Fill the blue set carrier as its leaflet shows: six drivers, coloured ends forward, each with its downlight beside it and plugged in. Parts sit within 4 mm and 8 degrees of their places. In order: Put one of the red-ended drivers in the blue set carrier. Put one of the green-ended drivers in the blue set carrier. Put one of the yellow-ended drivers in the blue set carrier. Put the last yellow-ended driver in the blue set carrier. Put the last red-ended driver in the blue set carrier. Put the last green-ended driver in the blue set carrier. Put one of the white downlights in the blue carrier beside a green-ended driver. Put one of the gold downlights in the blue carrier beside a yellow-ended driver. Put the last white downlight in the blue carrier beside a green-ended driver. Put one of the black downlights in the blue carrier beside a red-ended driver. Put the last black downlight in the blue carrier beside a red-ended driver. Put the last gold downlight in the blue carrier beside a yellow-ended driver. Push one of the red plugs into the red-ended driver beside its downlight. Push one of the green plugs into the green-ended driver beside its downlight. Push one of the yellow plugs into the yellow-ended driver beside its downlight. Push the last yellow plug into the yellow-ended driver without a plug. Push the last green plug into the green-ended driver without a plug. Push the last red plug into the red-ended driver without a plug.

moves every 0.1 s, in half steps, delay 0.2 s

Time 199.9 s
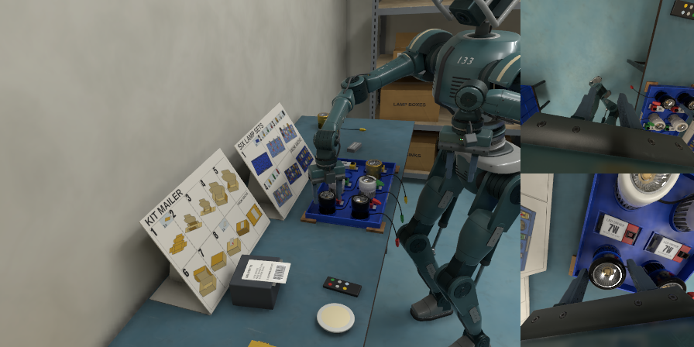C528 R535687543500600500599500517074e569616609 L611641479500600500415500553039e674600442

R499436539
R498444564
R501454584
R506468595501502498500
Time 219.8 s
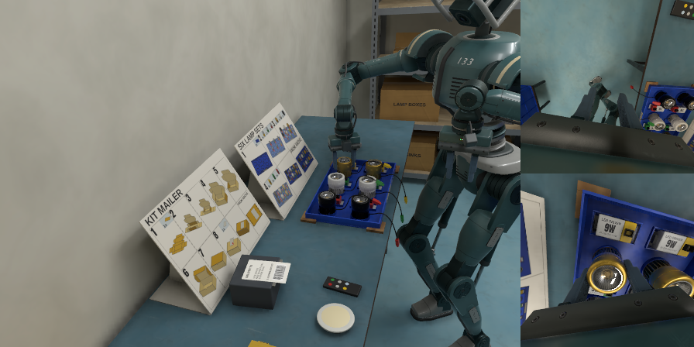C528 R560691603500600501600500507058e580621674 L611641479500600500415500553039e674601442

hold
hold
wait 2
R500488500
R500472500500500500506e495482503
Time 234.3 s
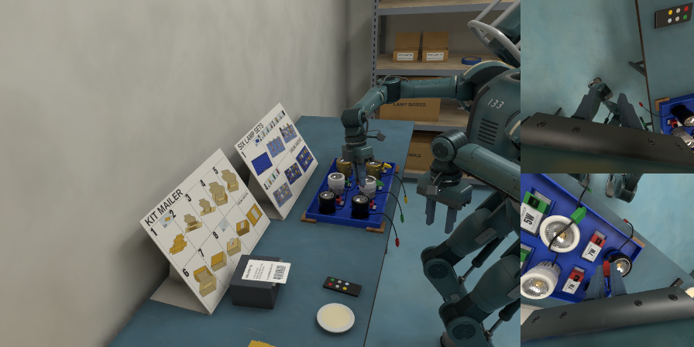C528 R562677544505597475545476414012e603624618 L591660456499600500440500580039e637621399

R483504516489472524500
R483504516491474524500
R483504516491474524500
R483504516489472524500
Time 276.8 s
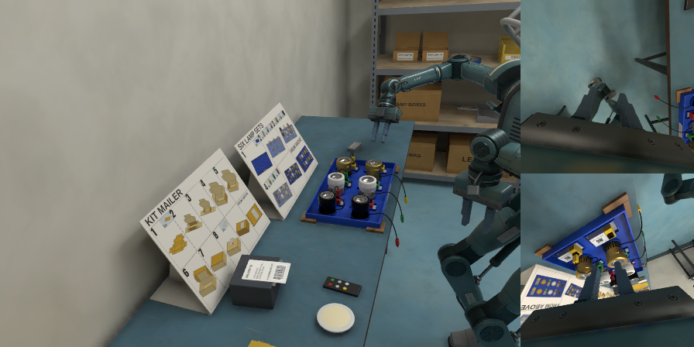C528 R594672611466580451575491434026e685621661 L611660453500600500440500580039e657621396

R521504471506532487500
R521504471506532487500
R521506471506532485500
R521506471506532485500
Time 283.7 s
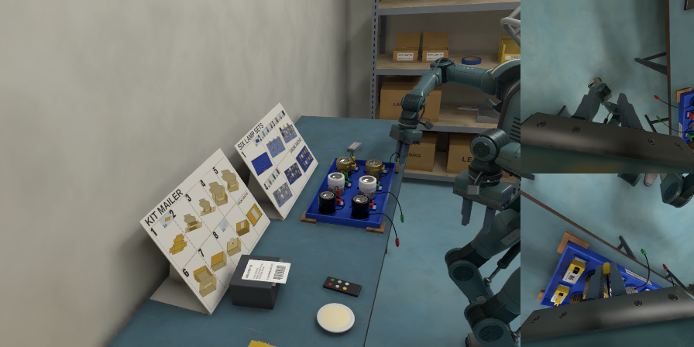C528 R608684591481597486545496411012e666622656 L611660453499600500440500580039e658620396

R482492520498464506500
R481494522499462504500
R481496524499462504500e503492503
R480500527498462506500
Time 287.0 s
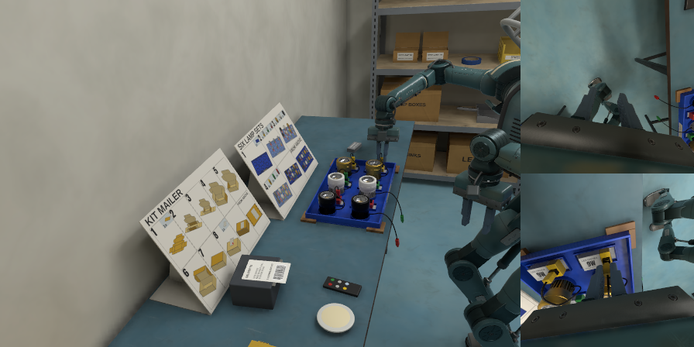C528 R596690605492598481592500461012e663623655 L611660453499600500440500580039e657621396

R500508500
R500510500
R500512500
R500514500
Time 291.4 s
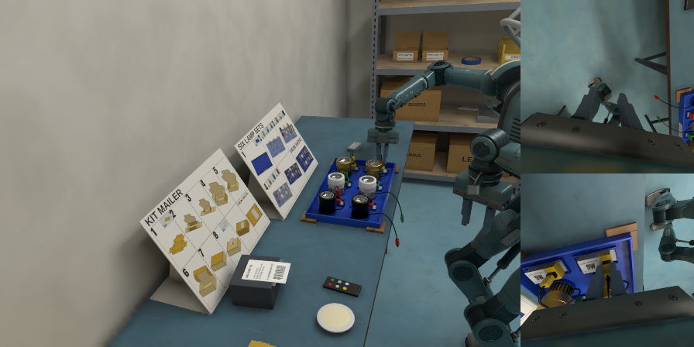C528 R596692605492598480592500461012e663624655 L611660453500600500440500580039e657621396

hold
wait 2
R499490502
R501480504500500500505
R504464507
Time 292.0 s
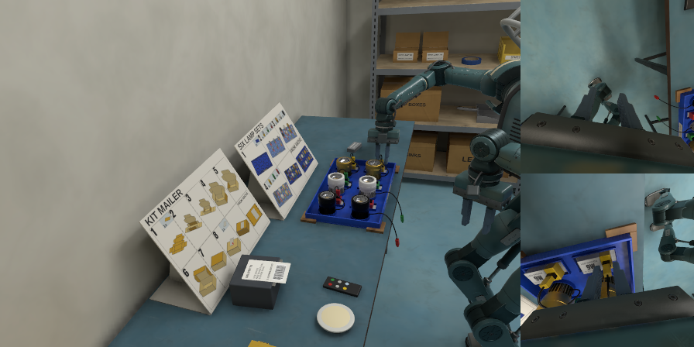C528 R596692605492598480592500461021e663624655 L611660453500600500440500580039e657621396

R508452509500504500500
R514446502500516500500
R520446489500526500500e517476507
R520460474500532500500
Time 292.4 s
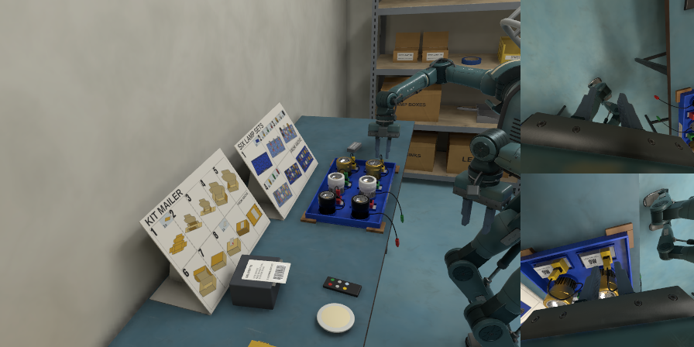C528 R597683606492598481591500459026e667621656 L611660453500600500440500580039e657621396

R519478462499534498500
R520494452499536498500
R517500447501536498500
R519504443500538500500
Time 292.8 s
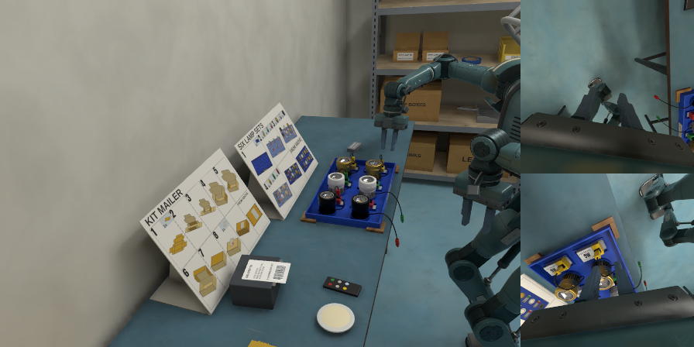C528 R602676600488598483579499439026e667618656 L611660453499600500440500580039e658620396

R519506443498538499500
R520506445498536499500
R518506445499536498500
R518506445501538498500e457496477 Le500502500
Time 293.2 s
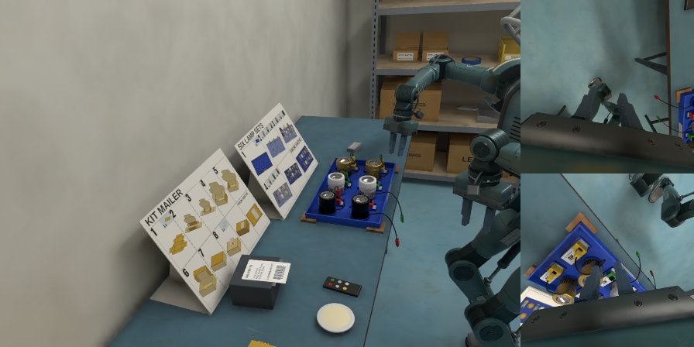C528 R605677588484598486559499420026e661619654 L611660453499600500440500580039e658620396

R516508444501538498500
R507514446498538499500
R498522449498538499500
R494528450500536500500
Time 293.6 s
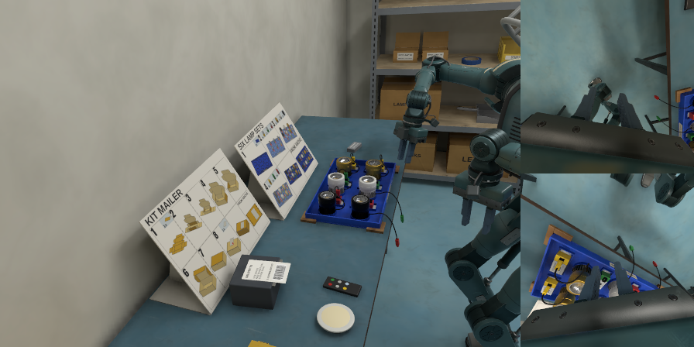C528 R609678578482598491539498408026e654619650 L611660453500600500440500580039e658620396

R491530452500536500500
R489532451498538499500e448514450
R489532453499538498500
R489532451501538498500
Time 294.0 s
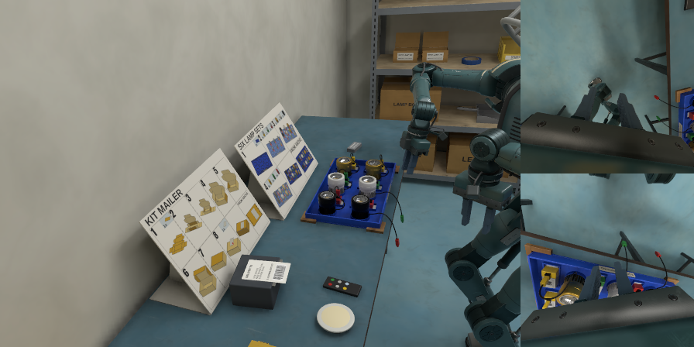C528 R607684566480598496509498400026e640623638 L611660453499600500440500580039e658620396

R491530452500536500500
R492534454498534499500
R493538460498532499500
R493548475500522500500
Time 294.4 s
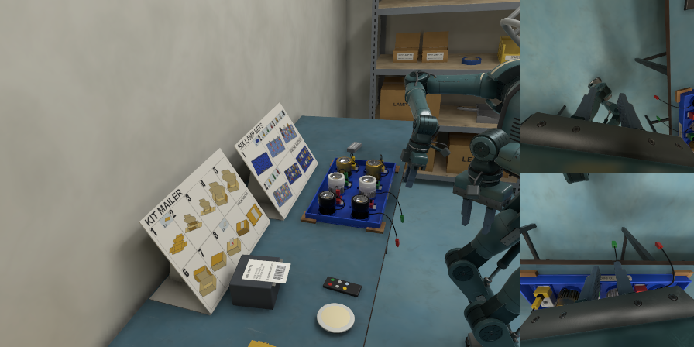C528 R605691556481598501482497402026e631628627 L611660453499600500440500580039e657621396

R493556490500510500500
R494564498
R495562503
R497550503499500502500
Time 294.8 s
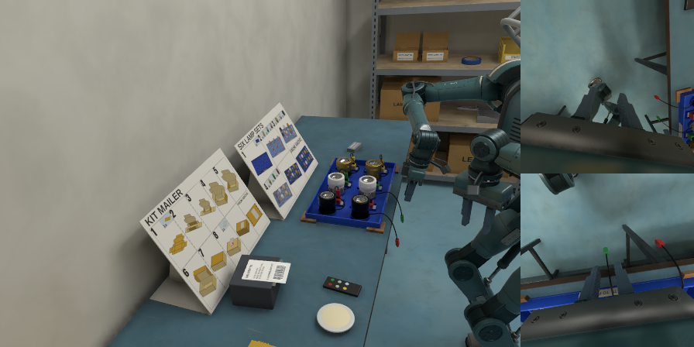C528 R603702551482598503469497405026e629635622 L611660453499600500440500580039e657621396

R498534501
R498518499
hold
hold
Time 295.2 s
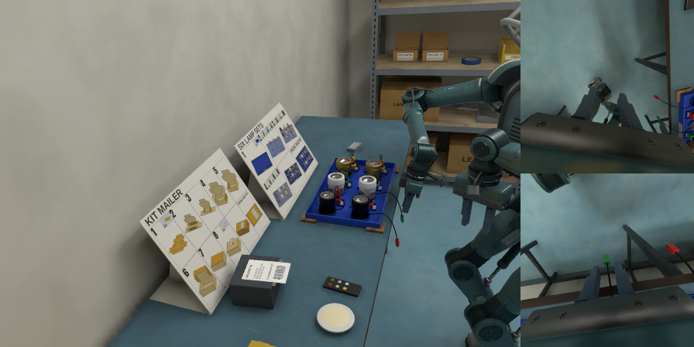C528 R603712552481598503469497405026e629639621 L611660453499600500440500580039e657621396

R499500502
hold
hold
hold
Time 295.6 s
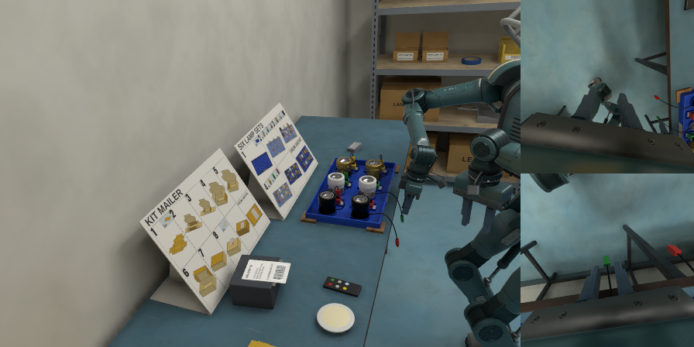C528 R603712552481598503469497405026e629639621 L611660453500600500440500580039e657621396

R498504499
R498510501
R498520501e499502496
R495528503500500500503
R493530502
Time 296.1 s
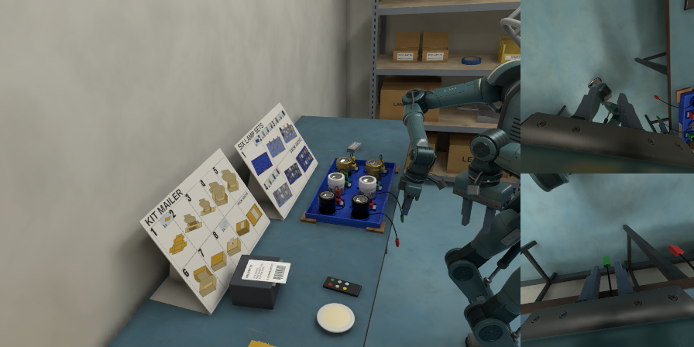C528 R602714552481598503469497405026e630640621 L611660453499600500440500580039e657620396

R495530503501500498496
R496522501
R498514501
hold
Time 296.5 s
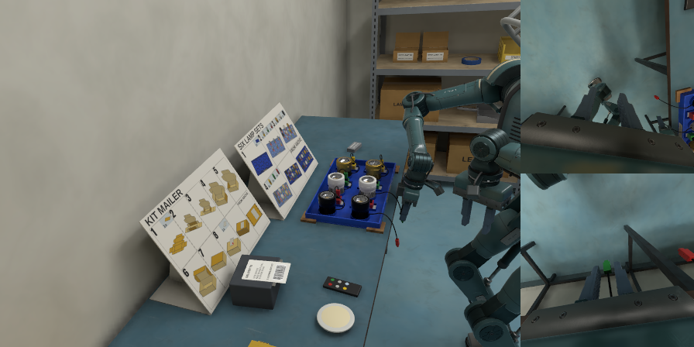C528 R601720553482598503469497405025e630642620 L611660453499600500440500580039e658620396

R500502500
hold
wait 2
R500500500500500500475
hold
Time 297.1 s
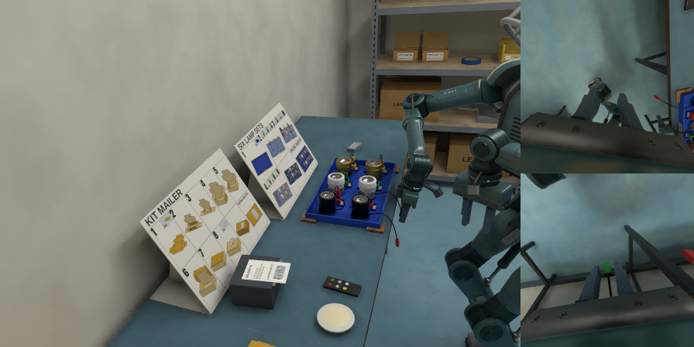C528 R601721553482598503469497405025e630643620 L611660453499600500440500580039e658620396

hold
hold
hold
hold
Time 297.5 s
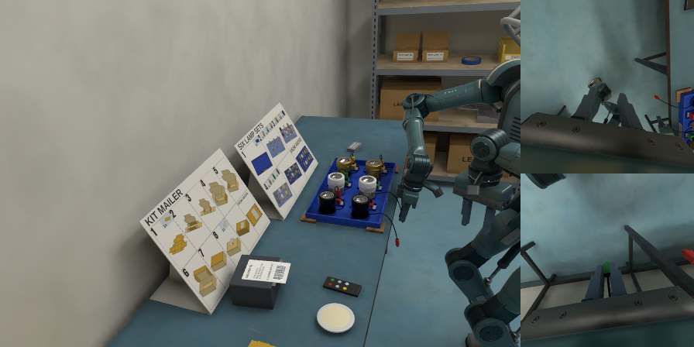C528 R601721553482598503469497405012e630643619 L611660453499600500440500580039e658620396

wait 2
R501490498
R503478497
R505460497
R505448497500498500500
R502440499500492500500
R502436501500488500500
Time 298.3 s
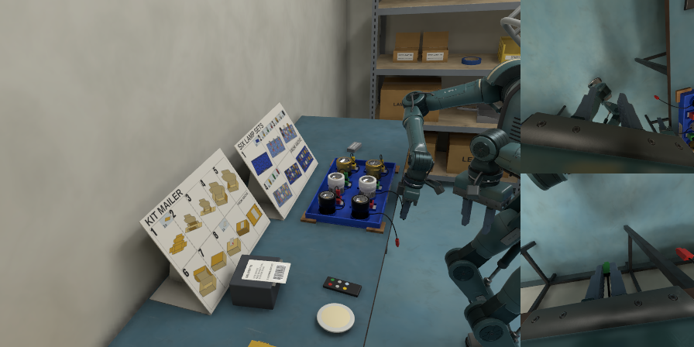C528 R601716552482598503469497405012e630641620 L611660453500600500440500580039e658620396

R501436504500484500500
R498440506500480500500e501458517
R495446511499474502500
R492454512499470502500
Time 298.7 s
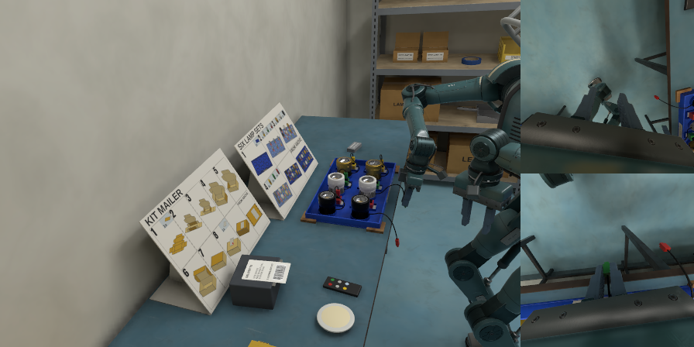C528 R602702552481598501478497402012e629632624 L611660453500600500440500580039e658620396

R489464516499466502500
R487468515499464502500
R487468517501464502500
R487470517501464502500
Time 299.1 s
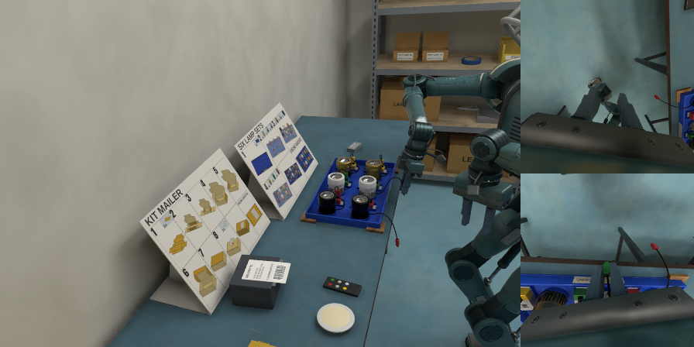C528 R600692555480598496502496400012e632626629 L611660453500600500440500580039e658620396

R485474516499462504500
R485480516499462504500
R482484518499462502500
R482488520499464502500
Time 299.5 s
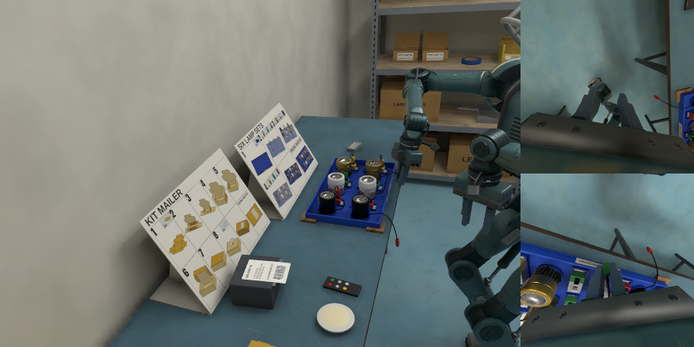C528 R597686559479597490529497404012e636622634 L611660453500600500440500580039e658620396

R482490520499464502500
R482492520499462502500
R482492520499462504500
R481492522499462504500
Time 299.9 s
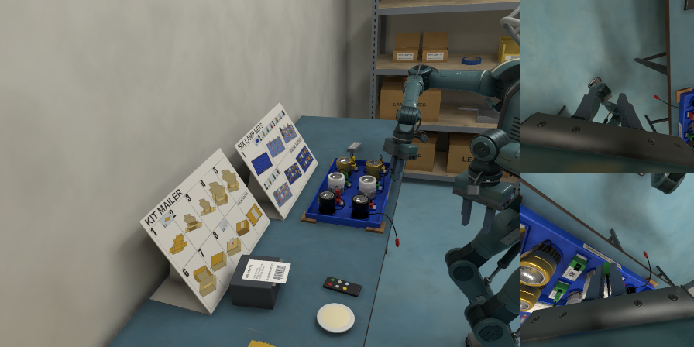C528 R594684563481597485553497415012e639621638 L611660453499600500440500580039e658620396

R481492524499462502500
R481494524499462502500
R480500526499462504500e507496506
R480506527501462504500
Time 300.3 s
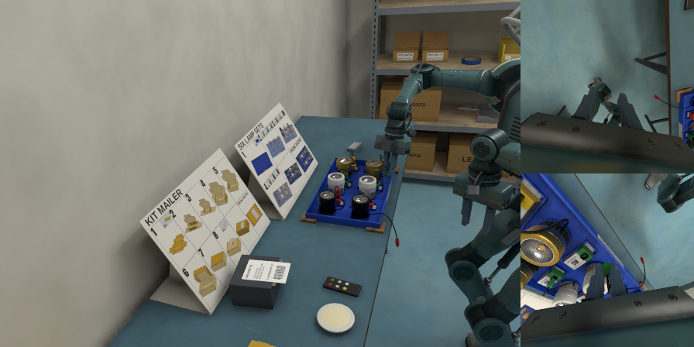C528 R590682567484597480572498431012e641621640 L611660453499600500440500580039e658620396

R478508527501466502500
R481510524499470502500
R487516517499480502500
R493518509500490500500
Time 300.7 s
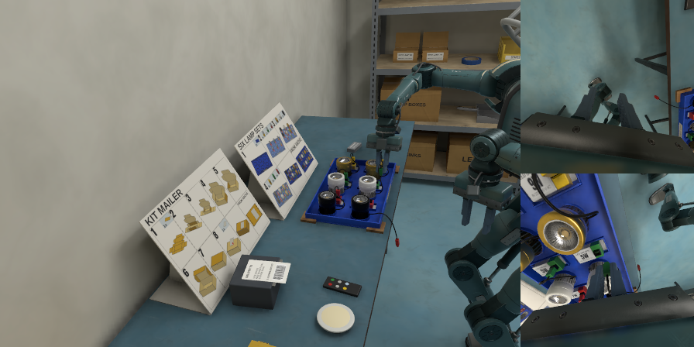C528 R585683573488596476589499455012e642622641 L611660453500600500440500580039e657621396

R495514503
R498510501
R500506500
R500504500
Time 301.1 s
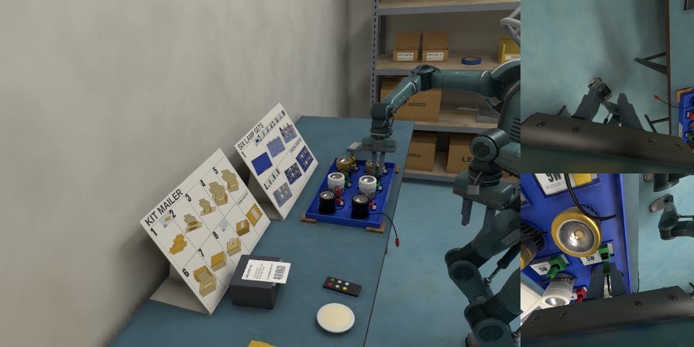C528 R584686575490596475592499462012e642623641 L611660453499600500440500580039e657621396

hold
hold
hold
R500502500499500502500
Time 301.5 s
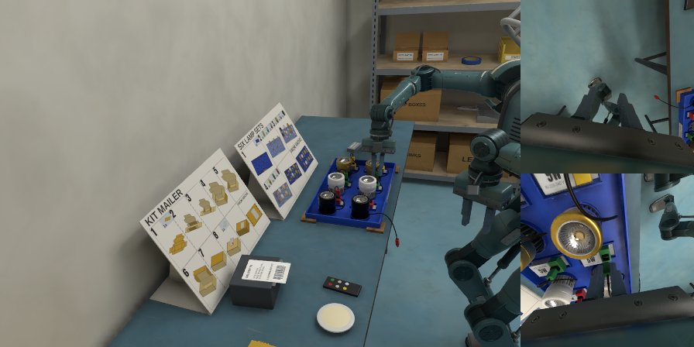C528 R584687575490596475592499462012e642623641 L611660453500600500440500580039e657621396

R500504500498500501500
R500508500496500501500
R499510502495500503500
R499510502
R500506500498500501500
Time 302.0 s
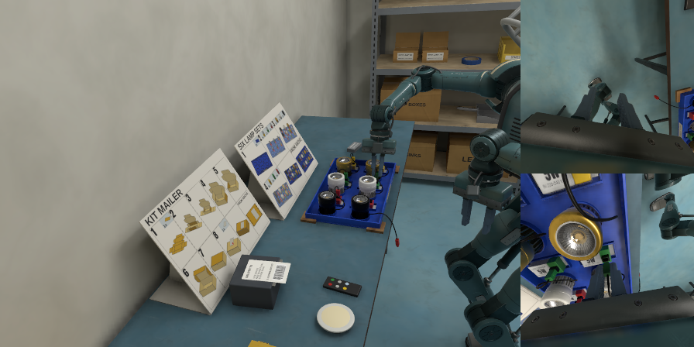C528 R584688575489596473592500462012e643624641 L611660453499600500440500580039e657621396

R500504500
R500502500
hold
hold
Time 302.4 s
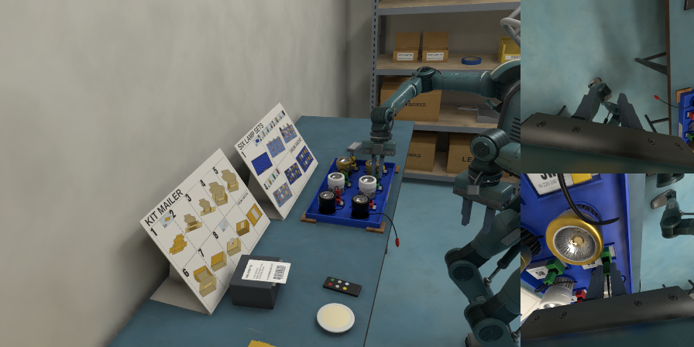C528 R584689575488595471592500462012e644625642 L611660453499600500440500580039e657621396

hold
R500502500
R500504500
R500508500
R500510500
R500512500
